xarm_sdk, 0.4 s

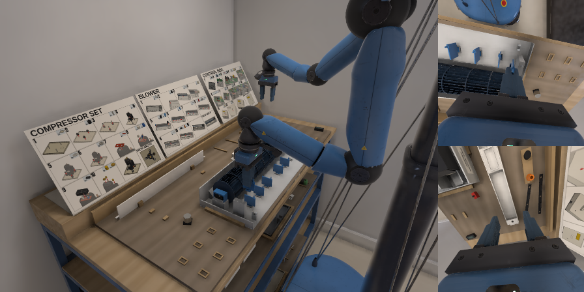R 603 -443 203, 0 0 -100, 100 -7 0, 51. L 344 247 146, 0 1 -100, 1 100 1, 2. Base. Camera -1 909 666, 50 -73 -46, -83 -56 -2
right.set_servo_cartesian([603.0, -443.4, 203.3, -179.7, -0.2, 86.1])
right.set_gripper_position(460)
left.set_servo_cartesian([344.0, 247.3, 146.0, 179.6, 0.0, 179.7])
left.set_gripper_position(17)
base.move(0.0, 0.0, 0.0)

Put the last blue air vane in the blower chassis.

right.set_servo_cartesian([603.1, -443.3, 203.2, -179.8, -0.2, 86.2])
left.set_servo_cartesian([346.7, 176.1, 144.0, 180.1, 0.0, 179.7])
left.set_gripper_position(0)
base.move(0.0, -0.1, 0.0)
